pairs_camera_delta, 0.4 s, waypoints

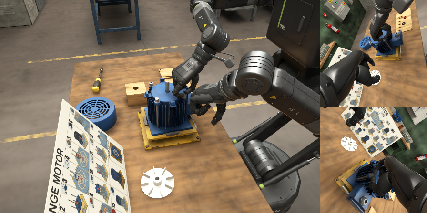R 83 -39 854, -6 70 71, -86 33 -39, 1, tips 18 35 105, 18 57 108, 7 45 63, -10 43 56, -23 42 51. L 132 29 683, 1 77 64, 72 43 -54, 22, tips 15 -21 124, 16 -73 125, 7 -44 74, -10 -40 66, -22 -39 59. Base. Camera 702, -1 -77 -64

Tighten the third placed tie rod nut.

R: position x=+1 y=+3 z=+5 rotation rx=+0.6 ry=+5.0 rz=+3.8 grip=-1 thumb thumb_x=+1 thumb_y=+7 thumb_z=-2 index index_x=+1 index_y=-8 index_z=-4 middle middle_x=+0 middle_y=-1 middle_z=+0 ring ring_x=+0 ring_y=-1 ring_z=+1 little little_x=+2 little_y=-1 little_z=+0 | L: position x=-1 y=+0 z=+0 grip=-1 thumb thumb_x=+0 thumb_y=+0 thumb_z=+0 index index_x=+0 index_y=+0 index_z=+0 middle middle_x=+0 middle_y=+0 middle_z=+0 ring ring_x=+0 ring_y=-1 ring_z=-1 little little_x=+1 little_y=+0 little_z=+0 | base forward=+0 left=+0 turn_left=+0.0
